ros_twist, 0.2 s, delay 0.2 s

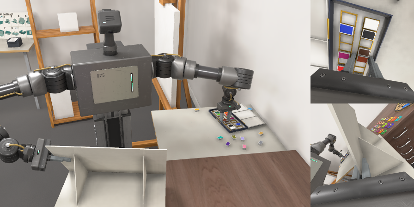R 418 -247 1065, 18 95 -27, 81 -30 -50, 3. L 51 668 819, 1 0 -100, 4 -100 0, 38. Base. Camera 1306 -180 1798, -82 26 -51, 30 95 0

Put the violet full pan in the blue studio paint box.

right_twist: {linear: {x: 0.000, y: 0.000, z: 0.000}, angular: {x: 0.00, y: 0.00, z: 0.00}}
right_gripper: {position: 0.000}
left_twist: {linear: {x: 0.048, y: -0.020, z: 0.076}, angular: {x: 0.00, y: 0.00, z: 0.17}}
left_gripper: {position: 0.038}
cmd_vel: {linear: {x: 0.000, y: 0.000}, angular: {z: 0.00}}
